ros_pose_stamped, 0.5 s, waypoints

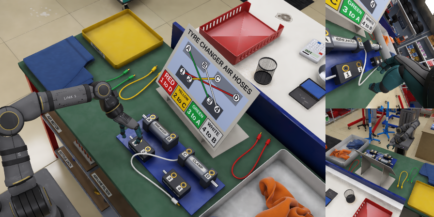R 464 38 136, -14 -19 -97, 44 -89 11, 40, tips 12 13 105, 18 65 105, 3 66 105. Base. Camera 36 -594 1315, 41 45 -80, 77 -63 4
pose: {position: {x: 0.4639, y: 0.0378, z: 0.1359}, orientation: {x: 0.969, y: 0.218, z: -0.090, w: 0.077}}
gripper: {position: 0.0400}
thumb: {thumb_x: 0.0123, thumb_y: 0.0131, thumb_z: 0.1047}
index: {index_x: 0.0175, index_y: 0.0655, index_z: 0.1050}
middle: {middle_x: 0.0031, middle_y: 0.0658, middle_z: 0.1051}
base: {forward: 0.0000, left: 0.0000, turn_left: 0.000}

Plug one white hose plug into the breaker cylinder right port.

pose: {position: {x: 0.4243, y: 0.0500, z: 0.1265}, orientation: {x: 0.991, y: 0.131, z: -0.004, w: -0.002}}
gripper: {position: 0.0401}
thumb: {thumb_x: 0.0125, thumb_y: 0.0133, thumb_z: 0.1043}
index: {index_x: 0.0172, index_y: 0.0661, index_z: 0.1048}
middle: {middle_x: 0.0032, middle_y: 0.0658, middle_z: 0.1050}
base: {forward: 0.0000, left: 0.0001, turn_left: 0.000}
